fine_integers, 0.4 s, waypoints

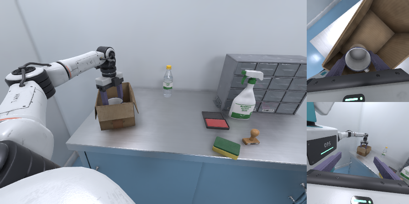R 312 -67 1228, -9 99 -14, 100 9 3, 128. L 360 681 990, 0 -2 -100, 94 35 -1, 85. Camera 126 71 1383, 54 67 -51, 78 -63 0
31181,-6745,122785,-12248,-13816,-10962,12800,36046,68088,98955,17838,25765,-270,8496

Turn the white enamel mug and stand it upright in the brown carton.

31183,-6767,122779,-12243,-13812,-10963,12800,36025,68002,95849,17838,25721,-251,7400
